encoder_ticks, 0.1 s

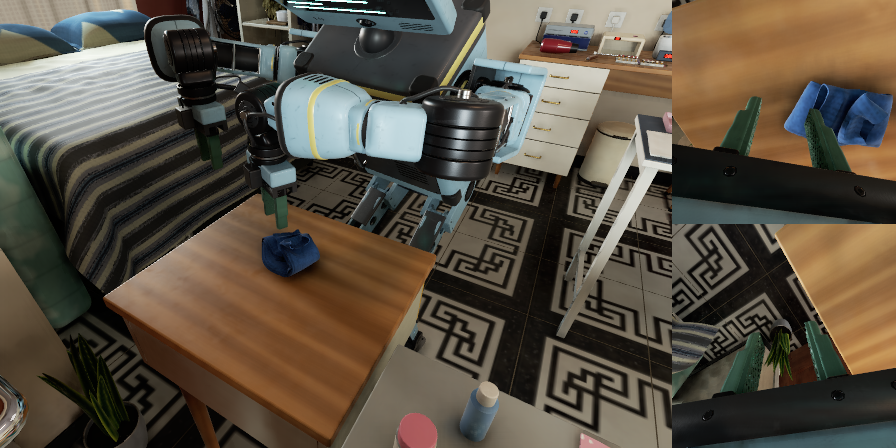R joints 139 44 -86 113 -77 98 -99, 471 -183 270, 0 0 -100, 17 99 0, 42. L joints 138 14 -95 100 100 -86 67, 468 2 207, 0 0 -100, 31 95 0, 45. Torso joints 257. Base. Camera 858 478 620, -63 -52 -58, -64 77 1
3625,2546,1071,3338,1177,3161,917,42,3613,2210,966,3191,3190,1071,2815,45,257,0,0,2048

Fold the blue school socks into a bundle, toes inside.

3625,2546,1071,3338,1177,3161,917,42,3618,2210,977,3187,3200,1061,2785,48,257,0,0,2048
